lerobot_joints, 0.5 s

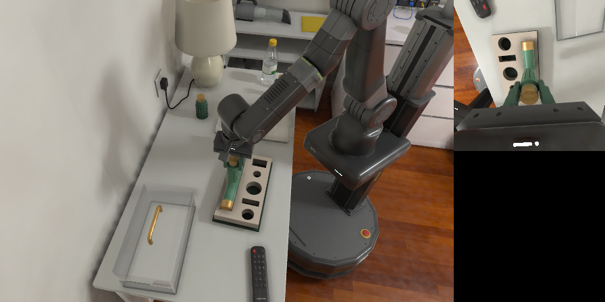R joints 4 35 92 -1 53 -46, 518 -101 167, 0 -1 -100, 67 -74 0, 36. Torso joints 445. Base. Camera 865 370 945, -36 -52 -77, -83 56 1
{"j1.pos": 4.2, "j2.pos": 34.9, "j3.pos": 92.0, "j4.pos": -0.6, "j5.pos": 53.3, "j6.pos": -45.8, "grip.pos": 33, "t1.pos": 445.3, "forward.pos": 0.0, "left.pos": 0.0, "turn_left.pos": 0.0}

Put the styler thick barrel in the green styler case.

{"j1.pos": -4.9, "j2.pos": 35.3, "j3.pos": 91.6, "j4.pos": -0.3, "j5.pos": 53.4, "j6.pos": -36.9, "grip.pos": 24, "t1.pos": 445.3, "forward.pos": 0.0, "left.pos": 0.0, "turn_left.pos": 0.0}
